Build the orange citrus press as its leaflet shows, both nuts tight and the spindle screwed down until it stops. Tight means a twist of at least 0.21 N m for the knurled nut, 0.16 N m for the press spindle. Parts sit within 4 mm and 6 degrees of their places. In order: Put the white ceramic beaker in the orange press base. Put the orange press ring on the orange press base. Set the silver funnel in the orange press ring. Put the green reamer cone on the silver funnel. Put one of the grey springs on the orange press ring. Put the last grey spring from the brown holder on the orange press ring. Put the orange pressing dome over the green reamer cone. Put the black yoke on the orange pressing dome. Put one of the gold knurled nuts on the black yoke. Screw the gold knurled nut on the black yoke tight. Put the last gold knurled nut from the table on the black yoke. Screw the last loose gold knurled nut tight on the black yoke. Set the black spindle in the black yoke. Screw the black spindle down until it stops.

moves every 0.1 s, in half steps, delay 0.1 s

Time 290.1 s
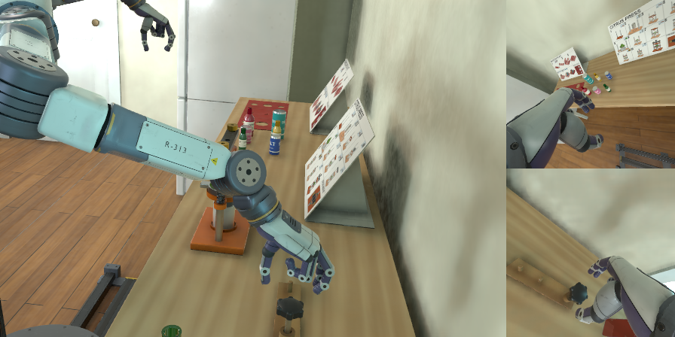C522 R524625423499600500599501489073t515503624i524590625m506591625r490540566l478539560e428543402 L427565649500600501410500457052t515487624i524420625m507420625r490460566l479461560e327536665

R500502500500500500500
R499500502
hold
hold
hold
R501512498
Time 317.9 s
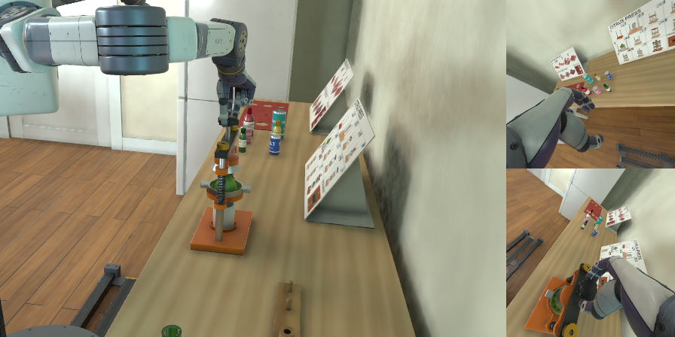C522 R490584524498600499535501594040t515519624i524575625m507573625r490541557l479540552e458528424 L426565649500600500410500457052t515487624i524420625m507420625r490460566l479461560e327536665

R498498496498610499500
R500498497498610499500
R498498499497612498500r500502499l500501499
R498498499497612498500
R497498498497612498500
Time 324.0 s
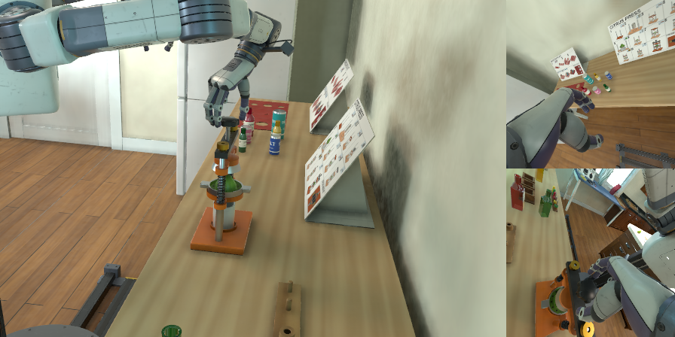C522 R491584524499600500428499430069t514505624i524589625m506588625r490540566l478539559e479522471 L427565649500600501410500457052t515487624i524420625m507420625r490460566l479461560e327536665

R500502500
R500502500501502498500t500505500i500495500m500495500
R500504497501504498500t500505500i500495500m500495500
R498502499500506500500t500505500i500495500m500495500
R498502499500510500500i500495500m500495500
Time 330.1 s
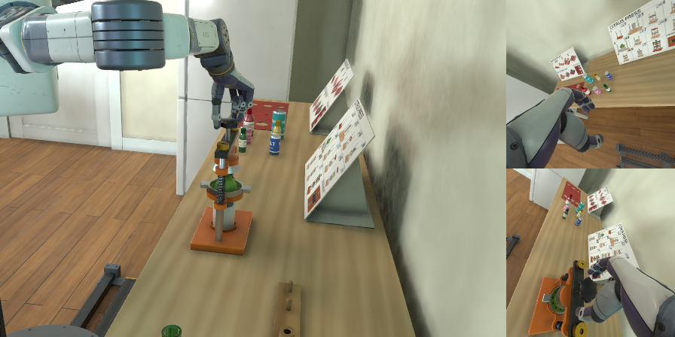C522 R490584524501600499545500589069t515505624i524588625m507589625r490540566l478540559e457527423 L426565649500600500410500457052t515487624i524420625m507420625r490460566l479461560e327536665

R502500501502412501500e525542520
R502502501499398502500e538546535
R501502498499386502500
R500502500499378502500
R499500502502374501500
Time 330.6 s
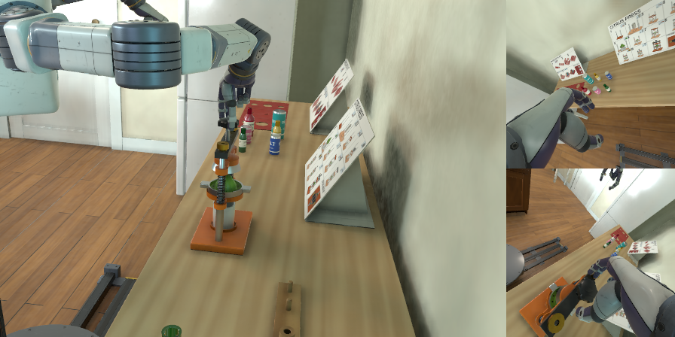C522 R490585524500600499470501595068t515505624i524588625m507589625r490540566l478540559e464534430 L426565649500600501410500457052t515487624i524420625m507420625r490460566l479461560e327536665

R500500503500372500500e558502598
R502500501500372500500e553492605
R500500500497374500500e544478606
R500500500497374500500
R500500500497374498500e527476595
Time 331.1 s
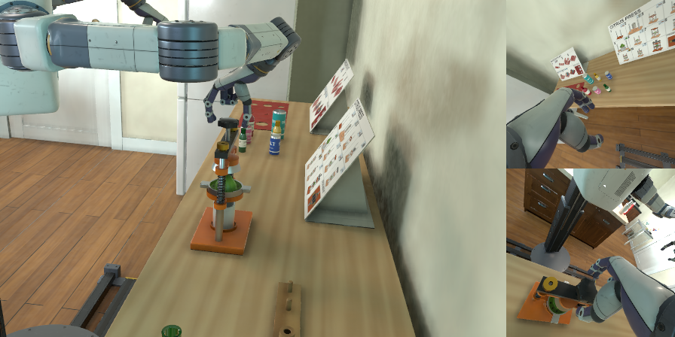C522 R490585524500600501403499525068t515505624i524588625m507589625r490540566l478540559e476534452 L427565649500600501410500457052t515487624i524420625m507420625r490460566l479461560e327536665

R500500500497376498500e516450586
R501500498497392498500e505424572
R501498498497414498500e498432554
R501498498498448499500
R501500498
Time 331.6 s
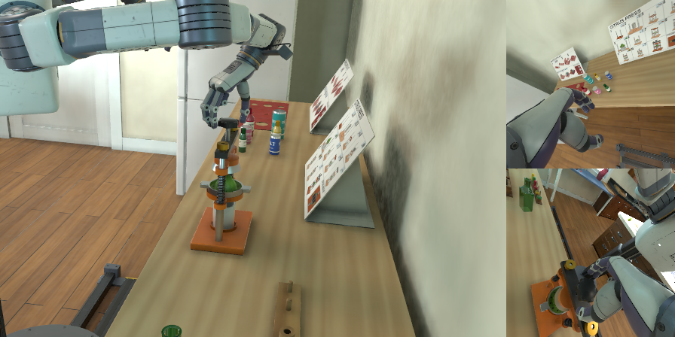C522 R490585524500600500421500439068t515505624i524588625m507589625r490540566l478540559e479523470 L426565649500600501410500457052t515487624i524420625m507420625r490460566l479461560e327536665

hold
hold
hold
Rt500506500i500495500m500495500
R500500500
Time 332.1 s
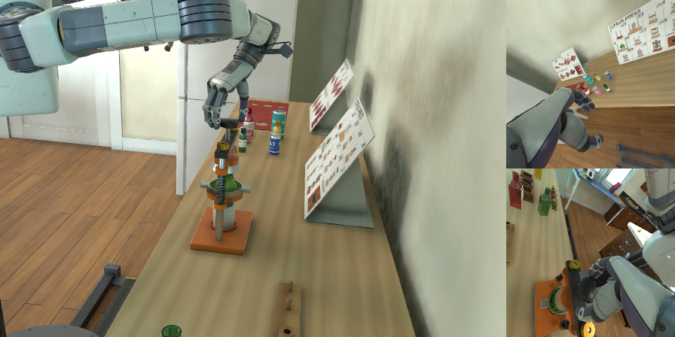C522 R490585524500600500427500431068t515505624i524588625m507589625r490540566l478540559e479522471 L427565649500600501410500457052t515487624i524420625m507420625r490460566l479461560e327536665

R503502500500502500500t500506500i500495500m500495500
R504502498500504500500t500505500i500495500m500495500
R503502500500508500500t500504500i500495500m500495500
R503500500500512500500t500504500i500495500m500495500
R500500500500522500500t500504500i500495500m500495500
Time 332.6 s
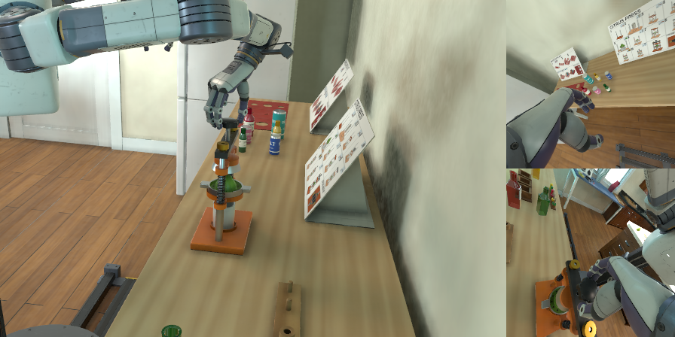C522 R491585524500600500426500433053t515513624i524581625m507581625r490540566l478540559e479522471 L427565649500600501410500457052t515487624i524420625m507420625r490460566l479461560e327536665

R500500500500536500500t500504500i500495500m500495500
R500500500500558500500t500504500i500495500m499500500
R502500501500584500500t500499500i500495500
R501500498500602500500i500495500
R501500498500610500500t501505500i499498500m500496499r500500499
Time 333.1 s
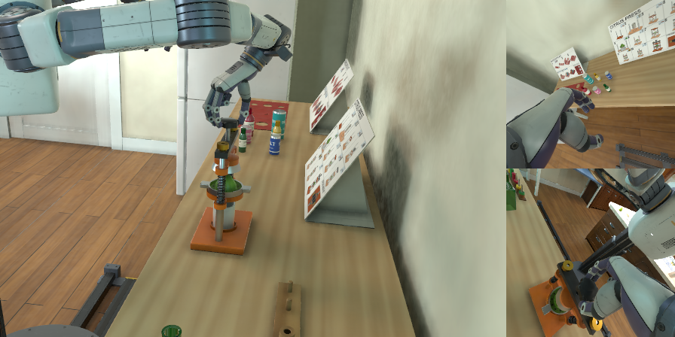C522 R491585524500600500407500463046t514516624i524574625m506579626r490540566l478540559e478524466 L426565649500600500410500457052t515487624i524420625m507420625r490460566l479461560e327536665

R500500500501610498500t501512499i499495499m500492499r500500497l501500498
R500500500501612498500t501519497i498492498m500490498
R499500502500612500500t501516497i499491498r500500497l501501497
R500500500500610500500t501518497i498489498m500492498r500500497
R500500503500610500500l501500498
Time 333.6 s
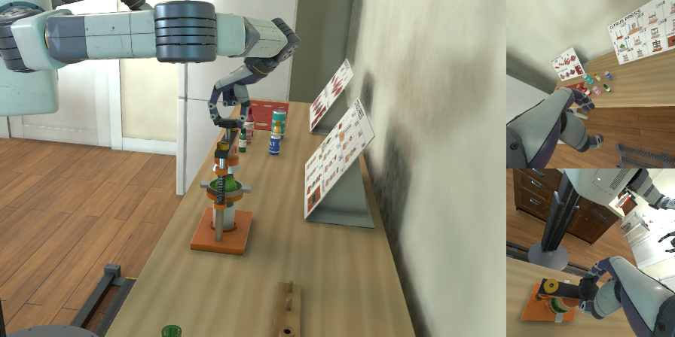C522 R491585524500600499414501550041t515518624i524573625m505575625r490540563l479540557e473528447 L426565649500600501410500457052t515487624i524420625m507420625r490460566l479461560e327536665

R502500501501610498500r500500497l500500498
R502500501501612498500m501493498l500500498
R502500501501612498500t500512498i498492499m501496499r500501497l500500498
R502498501500612500500t500513498m501495499r500501497l500501498
R503498500500612500500i498491499l500501498
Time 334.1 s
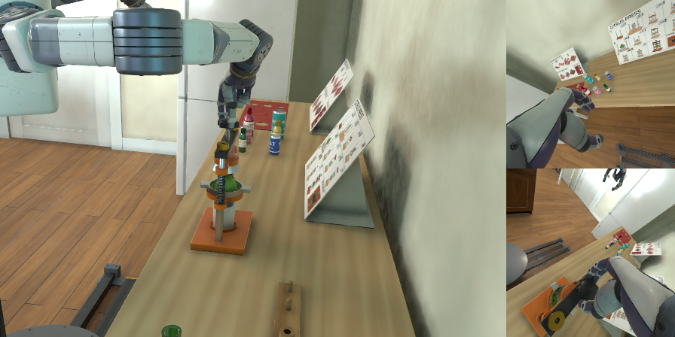C522 R490585524500600498485502599041t515518625i525573625m506575625r490540559l479540554e462529428 L426565649500600500410500457052t515487624i524420625m507420625r490460566l479461560e327536665

R503500500500610500500t500516497i498490498m500493499r500501498l500501498
R503500500501612498500t500518496i498489497m500492498
R503500500500612500500r500501499
R504498501500612500500i498489498r499501499
R504498501500612500500
